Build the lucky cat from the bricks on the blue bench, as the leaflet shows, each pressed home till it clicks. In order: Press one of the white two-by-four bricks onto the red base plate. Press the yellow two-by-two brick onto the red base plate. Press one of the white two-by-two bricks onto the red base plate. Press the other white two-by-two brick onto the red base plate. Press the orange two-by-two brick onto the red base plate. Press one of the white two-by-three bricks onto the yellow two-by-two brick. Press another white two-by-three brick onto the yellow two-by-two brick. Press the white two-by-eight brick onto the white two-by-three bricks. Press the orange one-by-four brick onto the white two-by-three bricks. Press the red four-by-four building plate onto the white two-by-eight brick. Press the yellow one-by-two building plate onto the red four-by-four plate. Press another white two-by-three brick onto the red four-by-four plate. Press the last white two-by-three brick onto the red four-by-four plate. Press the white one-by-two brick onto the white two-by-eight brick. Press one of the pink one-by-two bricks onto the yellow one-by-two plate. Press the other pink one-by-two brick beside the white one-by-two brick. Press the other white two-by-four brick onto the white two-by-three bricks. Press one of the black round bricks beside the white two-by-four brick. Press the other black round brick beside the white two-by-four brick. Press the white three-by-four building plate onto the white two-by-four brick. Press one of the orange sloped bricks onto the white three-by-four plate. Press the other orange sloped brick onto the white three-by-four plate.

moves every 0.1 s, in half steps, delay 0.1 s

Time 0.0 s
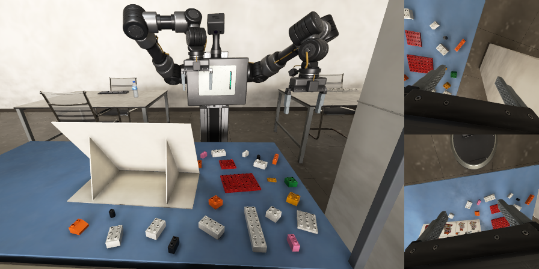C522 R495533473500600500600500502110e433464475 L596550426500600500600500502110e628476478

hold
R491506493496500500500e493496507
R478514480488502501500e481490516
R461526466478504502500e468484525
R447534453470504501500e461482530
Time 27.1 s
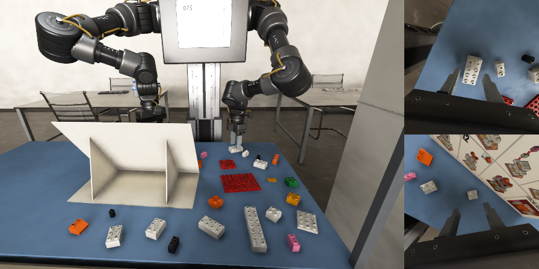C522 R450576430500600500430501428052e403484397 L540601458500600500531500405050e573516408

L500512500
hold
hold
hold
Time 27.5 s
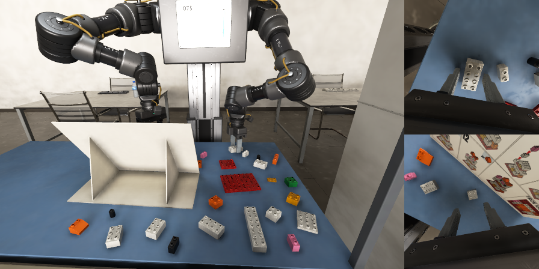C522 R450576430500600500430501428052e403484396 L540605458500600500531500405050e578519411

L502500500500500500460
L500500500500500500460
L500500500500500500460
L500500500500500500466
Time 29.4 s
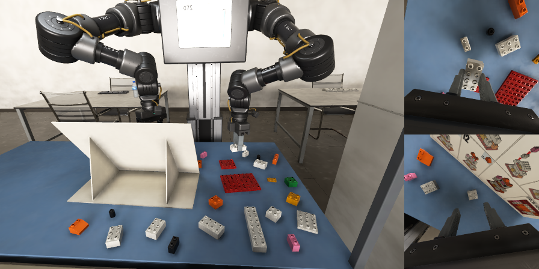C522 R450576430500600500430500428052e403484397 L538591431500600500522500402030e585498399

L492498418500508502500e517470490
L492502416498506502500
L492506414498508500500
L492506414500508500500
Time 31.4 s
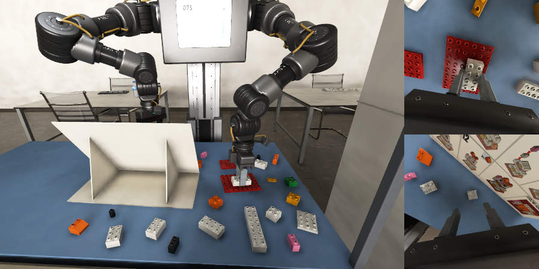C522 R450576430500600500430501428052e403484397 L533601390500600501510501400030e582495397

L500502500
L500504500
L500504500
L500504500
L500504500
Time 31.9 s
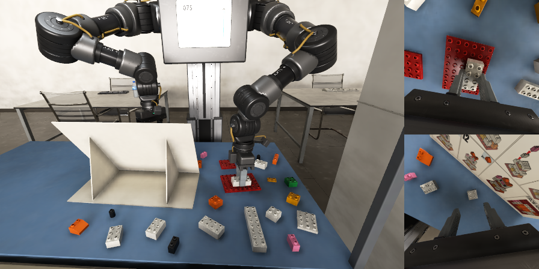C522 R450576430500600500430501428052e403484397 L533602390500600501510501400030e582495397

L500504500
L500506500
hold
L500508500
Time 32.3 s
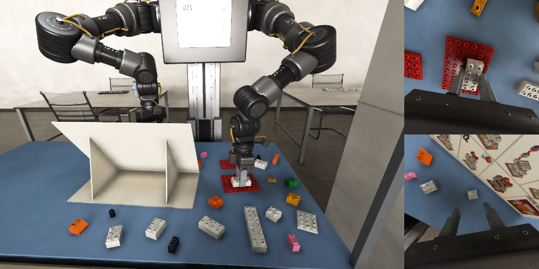C522 R450576430500600500430500428052e403484397 L534602390500600501510501400030e581495397

L500510500
L500512500
L500514500
L500500498
hold
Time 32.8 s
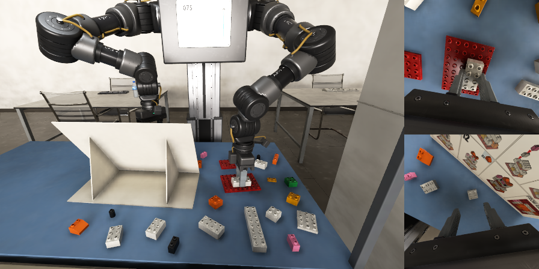C522 R450576430500600500430500428052e403484397 L533602390500600501510501400030e581495397

hold
hold
L500500502
hold
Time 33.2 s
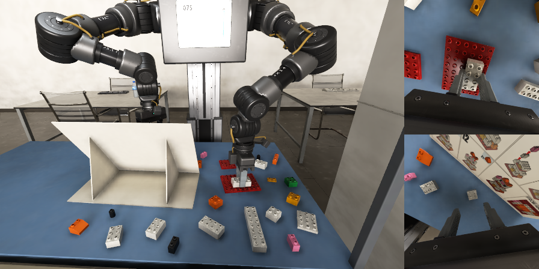C522 R450576430500600500430501428052e403484397 L533602390500600501510501400030e582495397

hold
L500502500
L500506500
L500512500
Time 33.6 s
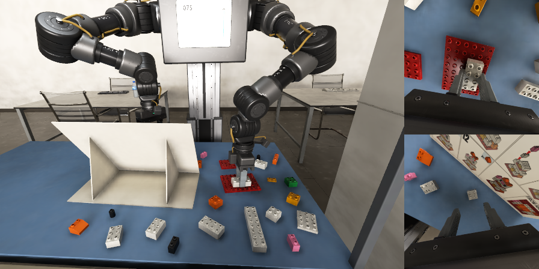C522 R450576430500600500430500428052e403484397 L533602390500600501510501400030e582495397

L500518500
L500520500
L502522500
L502520500
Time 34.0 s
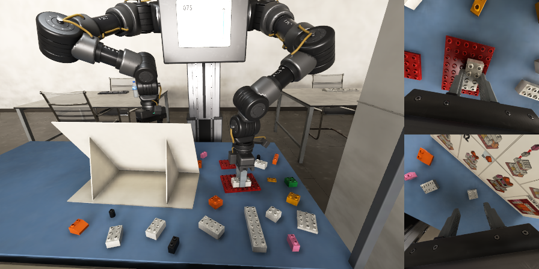C522 R450576430500600500430500428052e403484397 L533603390500600500510500400030e581496398

hold
hold
L500502498
hold
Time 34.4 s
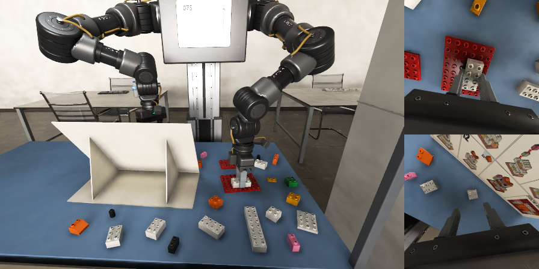C522 R450576430500600500430500428052e403484397 L533603390500600500510500400030e581496398

L500502498
hold
hold
L500500500500500500500
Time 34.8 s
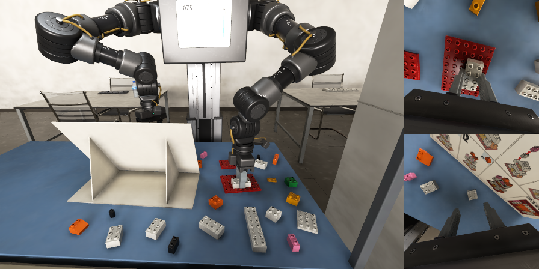C522 R450576430500600500430501428052e403484397 L533603389500600500510500400030e581496397

hold
hold
hold
L500500500500500500516
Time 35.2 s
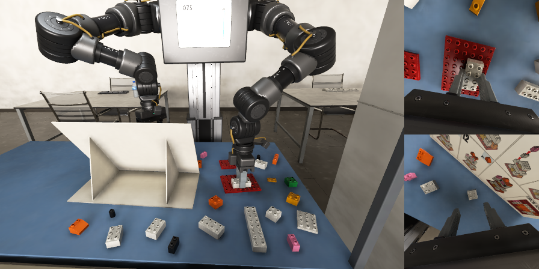C522 R450576430500600500430501428052e403484397 L533603389500600500510500400030e581496397

hold
hold
hold
hold
hold
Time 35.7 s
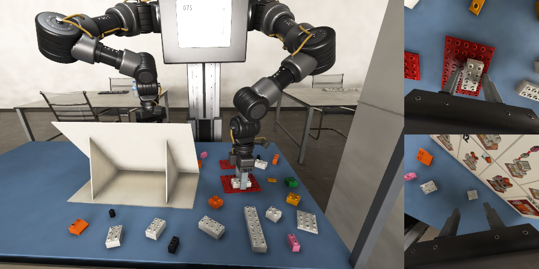C522 R450576430500600500430501428052e403484397 L533603389500600500510500400046e581496398

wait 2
L500490502
L504476504500502500500
L516458496500506500500
L527448487500512500500
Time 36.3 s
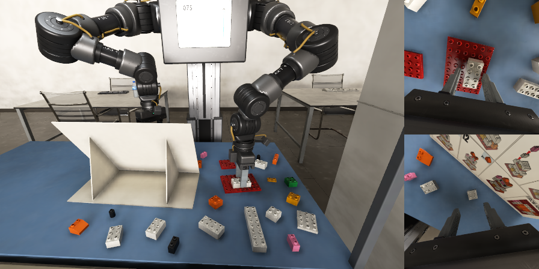C522 R450576430500600500430501428052e403484397 L535598390500600500508500400046e584493397

L538462480500520500500
L546484475500528500500
L552498475500532500500
L550498475500530500500
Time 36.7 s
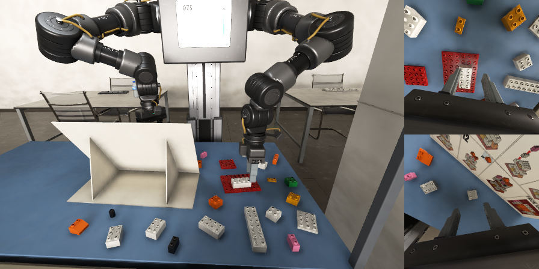C522 R450576430500600500430501428052e403484397 L542593385500600500492500400046e589487396

L548498477500530500500
L548498475500530500500e522478500
L550498473500532500500
L549496469500532500500
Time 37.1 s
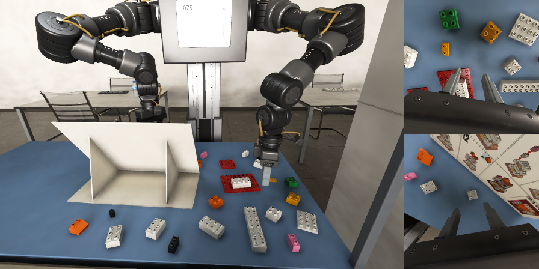C522 R450576430500600500430500428052e403484397 L553593380500600500470500405046e596484396

L547496471500532500500e527490505
L548496473500530500500e529498509
L548496475500530500500e527496509
L546498475498530500500
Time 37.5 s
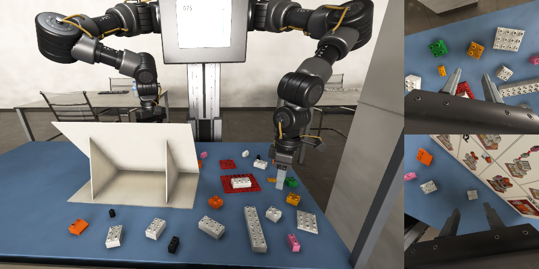C522 R450576430500600500430501428052e403484397 L563592374500600501449500414046e601481397

L536498478498524500500
L526498483500516500500
Le506502503
L504500498
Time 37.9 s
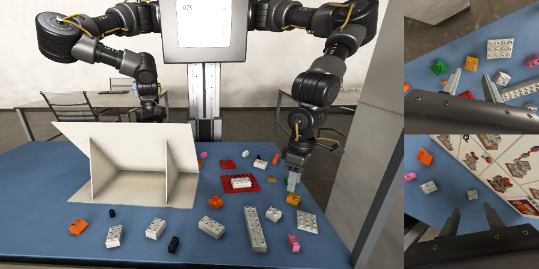C522 R450576430500600500430501428052e403484397 L570592370500600500436500424046e605480399

hold
hold
hold
L500500500500502500500
L500506500
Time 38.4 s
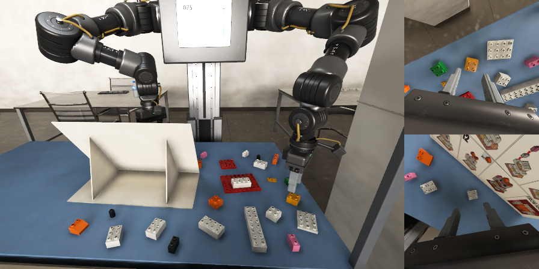C522 R450576430500600500430501428052e403484397 L570592370500600500436500423046e605480399

L502514502
L504524502
L506532501
L506538501
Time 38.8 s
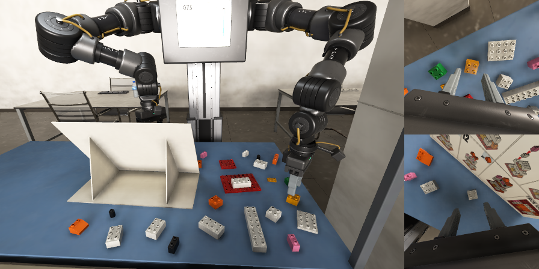C522 R450576430500600500430500428052e403484397 L571597370500600501435500424046e604483399

L504540500e495540511
L502536500498498498500e497540512
L502526502
L500514500
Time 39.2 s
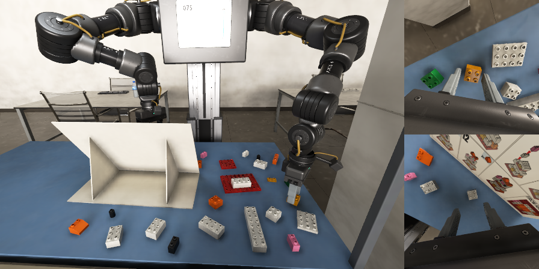C522 R450576430500600500430501428052e403484397 L572603370500600500436500423046e603490401

L500506500
hold
hold
L500498500500500500460
L500498500500500500460
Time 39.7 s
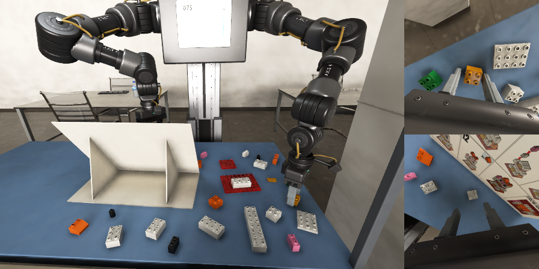C522 R450576430500600500430501428052e403484397 L572605371501600500436500423046e602491401

L500500500500500500460
L500500500500500500460
L500500500500500500469
hold
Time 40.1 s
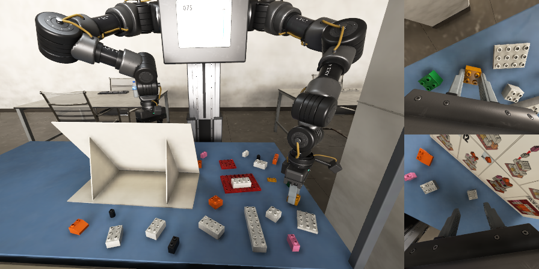C522 R450576430500600500430501428052e403484397 L572605370501600500436500423030e602491401

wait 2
L500482500
L496462500500502500500
L483450508500508500500
L470450523502514500500
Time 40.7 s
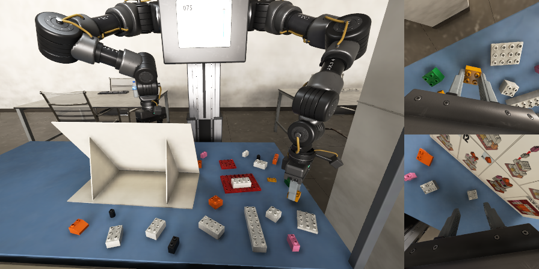C522 R450576430500600500430501428052e403484397 L571600370501600499435500424030e604488401

L459466530500522500500
L453488535500528500500
L452500539502530500500
L454500539502530500500
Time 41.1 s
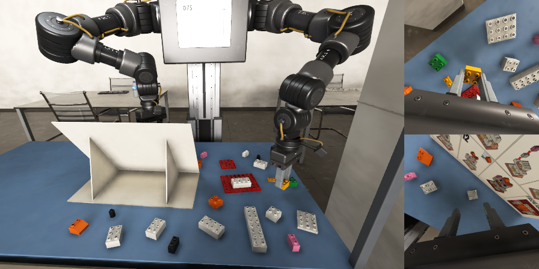C522 R450576430500600500430500428052e403484397 L562594377500600499423500436030e603484399

L451498537500532502500e471496489
L449498537500532502500
L449500535500532500500
L449502535500532500500
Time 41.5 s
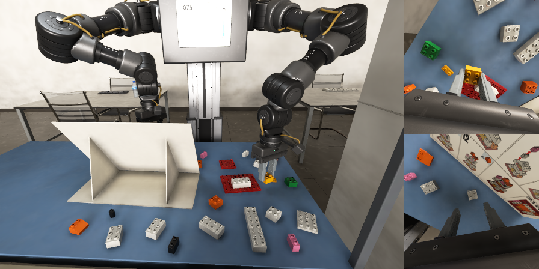C522 R450576430500600500430500428052e403484397 L551594386500600500409500459030e596484397

L449500533500530500500
L449500533500530500500
L451500535500532500500
L451502537500530500500
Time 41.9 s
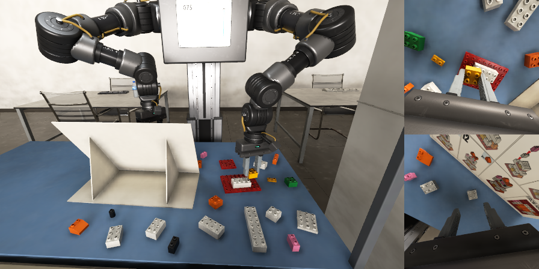C522 R450576430500600500430501428052e403484397 L541594392500600499403500477030e589485395

L459508532500522500500
L470514523500512500500
L485510512
hold
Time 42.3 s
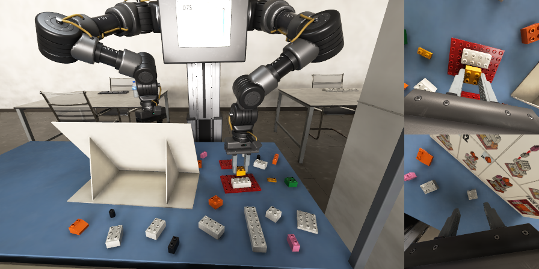C522 R450576430500600500430501428052e403484397 L533596397500600500400500491030e582487394

L500500500
hold
hold
L500504502502502500500
L500508502
